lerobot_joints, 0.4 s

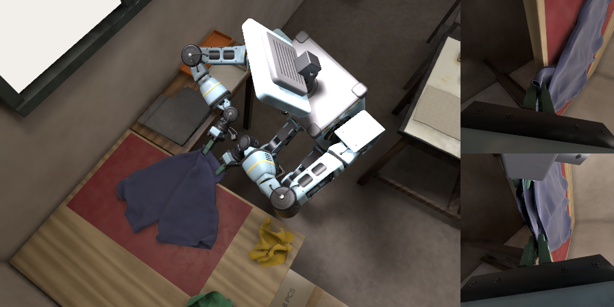R joints 112 48 -122 137 -6 -74 14, 473 -156 40, 84 21 -50, 48 12 87, 6. L joints 107 8 -106 112 -152 88 15, 477 -43 18, 70 -10 -71, 70 -9 71, 6. Torso joints 381. Base. Camera 755 440 1364, -25 -36 -90, -82 58 0
{"right_j1.pos": 111.5, "right_j2.pos": 48.4, "right_j3.pos": -122.0, "right_j4.pos": 137.5, "right_j5.pos": -6.1, "right_j6.pos": -73.5, "right_j7.pos": 14.3, "right_grip.pos": 6, "left_j1.pos": 107.2, "left_j2.pos": 8.3, "left_j3.pos": -106.1, "left_j4.pos": 112.1, "left_j5.pos": -152.1, "left_j6.pos": 88.1, "left_j7.pos": 15.1, "left_grip.pos": 6, "t1.pos": 381.3, "forward.pos": 0.0, "left.pos": 0.0, "turn_left.pos": 0.0}

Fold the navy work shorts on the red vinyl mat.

{"right_j1.pos": 112.7, "right_j2.pos": 48.6, "right_j3.pos": -120.9, "right_j4.pos": 137.8, "right_j5.pos": -3.2, "right_j6.pos": -73.1, "right_j7.pos": 14.1, "right_grip.pos": 6, "left_j1.pos": 107.7, "left_j2.pos": 8.4, "left_j3.pos": -105.6, "left_j4.pos": 112.7, "left_j5.pos": -151.8, "left_j6.pos": 89.0, "left_j7.pos": 15.2, "left_grip.pos": 6, "t1.pos": 381.3, "forward.pos": -0.1, "left.pos": -0.1, "turn_left.pos": 0.0}
